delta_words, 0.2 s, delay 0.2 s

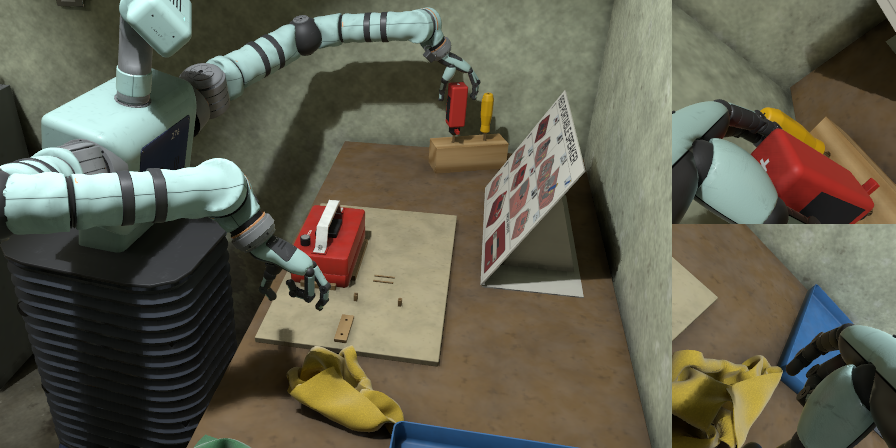R -68 597 795, 0 100 0, 95 0 -33, 42, tips 13 2 98, 13 76 99, 6 36 62. L 297 573 1612, 0 100 0, -99 0 -14, 69, tips 13 2 105, 20 -80 105, 6 -80 105. Base. Camera 769, -1 50 86, 100 1 0

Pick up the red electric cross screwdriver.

R right 0 close 1t500501500i500500500m500501500 L right 1 down 21 tipaway 0 close 1t500500500i500500500m500500500
